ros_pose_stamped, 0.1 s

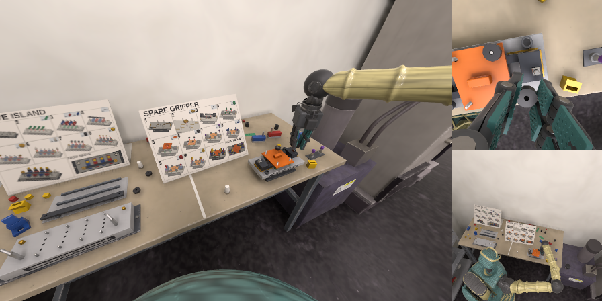R 645 -291 135, 0 0 -100, -4 -100 0, 21. Base. Camera 136 0 502, 78 1 -63, 1 -100 0
pose: {position: {x: 0.6447, y: -0.2907, z: 0.1345}, orientation: {x: 1.000, y: -0.019, z: 0.001, w: 0.002}}
gripper: {position: 0.0211}
base: {forward: 0.0000, left: 0.0000, turn_left: 0.000}

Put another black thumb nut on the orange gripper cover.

pose: {position: {x: 0.6277, y: -0.2775, z: 0.1381}, orientation: {x: 0.988, y: 0.155, z: 0.001, w: 0.001}}
gripper: {position: 0.0001}
